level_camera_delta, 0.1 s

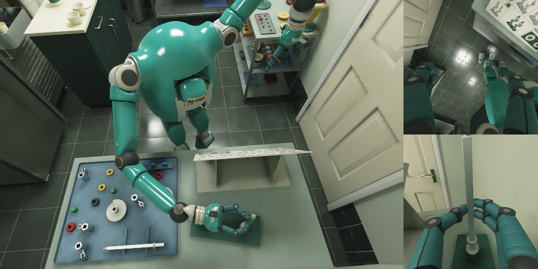R 130 774 111, 99 2 -14, -14 -1 -99, 5, tips 0 -12 144, 12 10 146, -12 10 146. L 305 579 683, 0 100 0, -84 0 -55, 126, tips 0 75 145, 12 -74 147, -12 -74 147. Base. Camera 939, -3 86 51, 100 3 0

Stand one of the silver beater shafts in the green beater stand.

R500502501500500500495t500525487i500477488m500477488 L500500500
